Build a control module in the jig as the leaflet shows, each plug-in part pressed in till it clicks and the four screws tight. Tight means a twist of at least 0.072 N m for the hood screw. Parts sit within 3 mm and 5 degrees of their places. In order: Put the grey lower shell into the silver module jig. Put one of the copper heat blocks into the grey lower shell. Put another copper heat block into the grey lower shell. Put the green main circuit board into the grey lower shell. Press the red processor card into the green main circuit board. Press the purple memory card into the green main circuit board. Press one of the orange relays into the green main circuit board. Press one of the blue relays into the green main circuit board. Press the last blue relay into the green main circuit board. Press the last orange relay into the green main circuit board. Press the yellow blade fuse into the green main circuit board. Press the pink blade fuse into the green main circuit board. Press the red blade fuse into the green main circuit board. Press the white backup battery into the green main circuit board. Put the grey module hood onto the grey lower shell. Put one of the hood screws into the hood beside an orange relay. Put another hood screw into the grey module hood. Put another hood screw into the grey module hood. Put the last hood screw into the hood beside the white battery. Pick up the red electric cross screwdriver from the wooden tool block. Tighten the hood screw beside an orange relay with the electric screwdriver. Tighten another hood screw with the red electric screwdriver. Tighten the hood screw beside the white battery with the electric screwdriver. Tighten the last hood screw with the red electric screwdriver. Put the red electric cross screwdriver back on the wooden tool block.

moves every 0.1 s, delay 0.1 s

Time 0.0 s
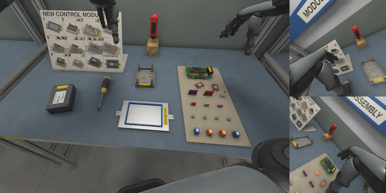C552 R579557355500600502475498597096t517487622i529606624m506607625r482607621e613509246 L473553366498600500525500403096t517513622i529394623m506393625r482393621e412528286 E486551

hold
R500499500 L500499500
R500496500e500496500 L500496500e500496500
R500491500e500491500 L500491499e500491500
R500487499e500487500 L500487499e500487500
R500484499e500483500 L500484499e500484500
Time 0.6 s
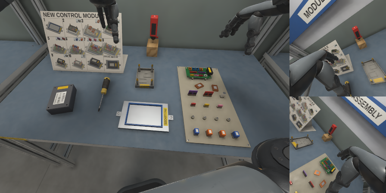C552 R579557355500600501475499597096t517487622i529606624m506607625r482607621e613509246 L473553366498600499525500403096t517513622i529394623m506393625r482393621e412527286 E486551

R500481499e500480500 L500481500e500481500
R500477500e500479500 L500477500e500478500
R500474500e500480500 L500474500e501477500
R500475500e500480501 L500475500e501478500
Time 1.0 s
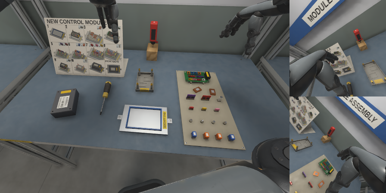C552 R579557355500600501475499597096t517487622i529606624m506607625r482607621e613508246 L473552366498600500525500403096t517513622i529394623m506393625r482393621e412526286 E486551

R499478500e500480500 L500478500e500479500
R499480500e500480500 L500480500e500480500
R500481500e500480500 L500481500e500480500
R500480500e500480500 L500480500e500480500
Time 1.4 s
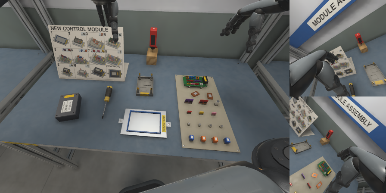C552 R579555355500600502475498597096t517487622i529606624m506607625r482607621e613508247 L473551366498600500525500403096t517513622i529394623m506393625r482393621e413526286 E486551

R500480500e500480500 L500480500e500480500
R500481500e500480500 L500481499e499481500
R500480499e500480500 L500480499e499480500
R500480499e500480500 L499480500e500480500
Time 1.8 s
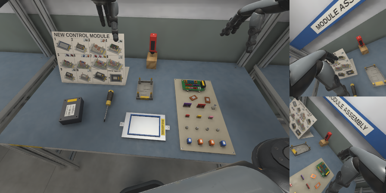C552 R579555355500600502475499597096t517487622i529606624m506607625r482607621e613509247 L473551366498600500525500403096t517513622i529394623m506393625r482393621e413527286 E486551

R500478500e500480500 L499478500e500479500
R500479500e500480500 L500479500e500480500
R500481500e500480500 L500480500e500480500
R500481500e500480500 L500482500e500480500
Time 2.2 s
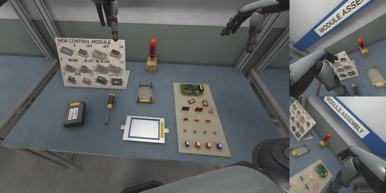C552 R579555355500600501475499597096t517487622i529606624m506607625r482607621e613508246 L473551366498600500525500403096t517513622i529394623m506393625r482393621e413526286 E486551

R500481500e500480500 L500481500e500481500
R500480500e500480500 L500480500e500480500
R500480500e500479500 L500480500e500480500
R500480499e500479500 L500480499e500480500
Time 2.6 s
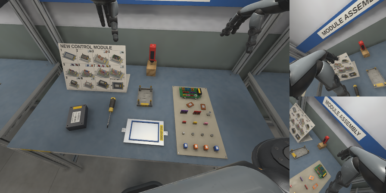C552 R579555355500600501475499597096t517487622i529606624m506607625r482607621e613509246 L473551366498600499525500403096t517513622i529394623m506393625r482393621e413527286 E486551

R500480499e500479500 L500480499e500480500
R499478500e500479500 L500478500e500479500
R499478500e500479500 L500478500e500478500
R500479500e500479500 L500479500e500479500
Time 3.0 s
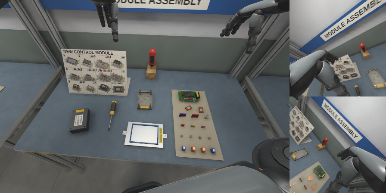C552 R579555355500600501475499597096t517487622i529606624m506607625r482607621e613508246 L473551366498600500525500403096t517513622i529394623m506393625r482393621e413526286 E486551

R500480500e500479500 L499480500e500480500
R500479500e500479500 L500479500e500479500
R500478500e500479500 L500479500e500478500
R500479499e500479500 L500479499e500479500
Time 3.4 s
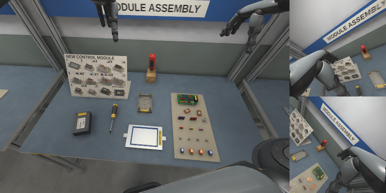C552 R579555355500600501475499597096t517487622i529606623m506607625r482607621e613508247 L473551366498600499525500403096t517513622i529394623m506393625r482393621e413526286 E486551

R500481499e500479500 L500481499e499480500
R500484500e499478500 L500484500e499481500
R500489500e499483500 L500489500e499486500
R500493500e500491500 L499493500e499492500
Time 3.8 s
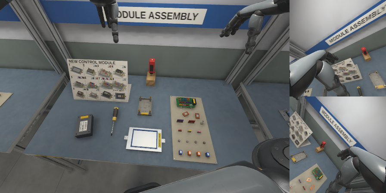C552 R579556355500600501475499597096t517487622i529606623m506607625r482607621e613509247 L473552366498600500525500403096t517513622i529394623m506393625r482393621e412527286 E486551

hold
L500498500
R500499500
hold
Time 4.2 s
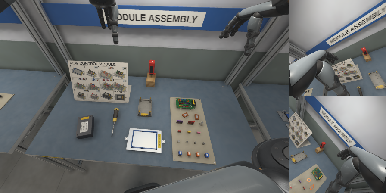C552 R579557355500600501475499597096t517487622i529606623m506607625r482607621e613509246 L473553366498600500525500403096t517513622i529394623m506393625r482393621e412528286 E486551

hold
hold
L501500499500500499500
L502502499499500497500
L504504497499501494500
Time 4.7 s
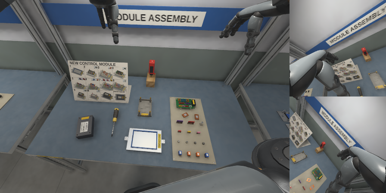C552 R579557355500600501475499597096t517487622i529606623m506607625r482607621e613509246 L473553366499600500525500403096t517513622i529394623m506393625r482393621e412528286 E486551

L508506495498501490500e492506497
L510507493497501486500e490507496
L513507490496501482500e487510494
L515506488495501478500e485512493
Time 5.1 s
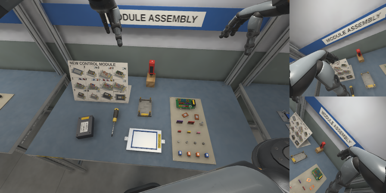C552 R579557355500600501475499597096t517487622i529606623m506607625r482607621e613509246 L477556364513599497523494403096t517513622i529394623m506393625r482393621e409531285 E486551

L518503485494499475500e484514492
L520499483492498471500e482517490
L522493481490497466500e482518489
L522485479488494462500e480519486
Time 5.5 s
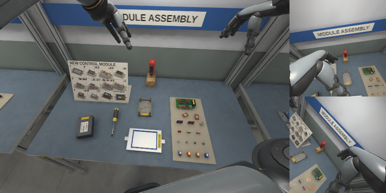C552 R579557355500600501475499597096t517487622i529606623m506607625r482607621e613509246 L486556357548587489518477404096t517513622i529394623m506393625r482393621e403536281 E486551

L521477479484492459500e482520486
L518468480480490456500e482523485
L512459484476488453500e484524485
L504452488471486449500e484523483
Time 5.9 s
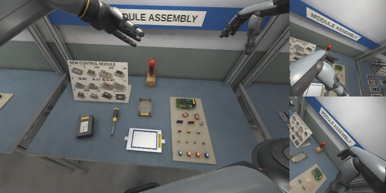C552 R579556355500600501475499597096t517487622i529606623m506607625r482607621e613509246 L497545349590540483507449414096t517513622i529394623m506393625r482393621e395544275 E486551

L494448495465485447500e487525484
L482449502459486445500e489526484
L469456510455487444500e490526483
L458468518450487443500e490527480
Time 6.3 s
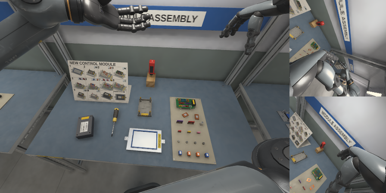C552 R579557355500600501475499597096t517487622i529606623m506607625r482607621e613509246 L495521347591460506469421447096t517513622i529394623m506393625r482393621e389554268 E486551

L450484523447489443500e491526479
L445502526445490444500
L443521527444490445500
L443537524445489446500
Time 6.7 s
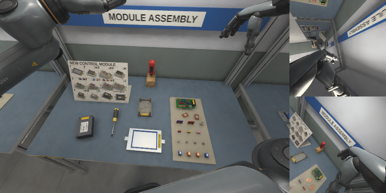C552 R579557355500600501475499597096t517487622i529606623m506607625r482607621e613509246 L476512356541430559419443487096t517513622i529394623m506393625r482393621e385564259 E486551

L444551518447488449500e495523476
L445559510450486453500e496522475
L445563502453483458500e497519475
L443564493457481464500e497516474
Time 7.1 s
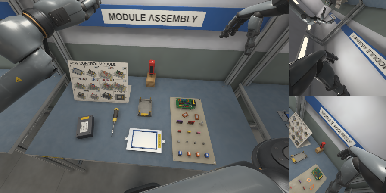C552 R579557355500600501475499597096t517487622i529606623m506607625r482607621e613509246 L447535366485498599403520486096t517513622i529394623m506393625r482393621e382573249 E486551

L442561485460480470500e497514473
L442555477463481475500e497510473
L444549469466483480500e498509473
L450543463469485484500e498506474
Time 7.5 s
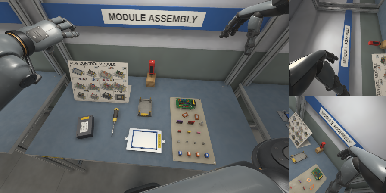C552 R579557355500600501475499597096t517487622i529606623m506607625r482607621e613509246 L422563359475562574430541442096t517513622i529394623m506393625r482393621e381579237 E486551

L458535460472488487500e498503476
L465528458474491488500e499502478
L473522458477493490500e499501480
L480517460480495491500e499499482
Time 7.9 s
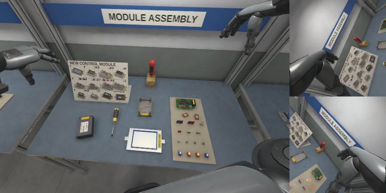C552 R579557355500600501475499597096t517487622i529606623m506607625r482607621e613509246 L403581341483591537450524417096t517513622i529394623m506393625r482393621e381581225 E486551

L485513463483497492500e499498483
L488509467485498494500e499498487
L491506472487499495500
L494504478490499496500
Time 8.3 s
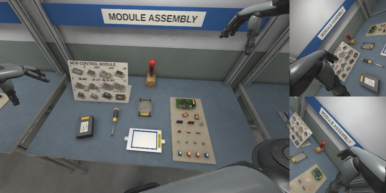C552 R579557355500600501475499597096t517487622i529606623m506607625r482607621e613509247 L397587324493599512456508410096t517513622i529394623m506393625r482393621e381581217 E486551

L496502485493500497500
L497501490496500498500
hold
hold
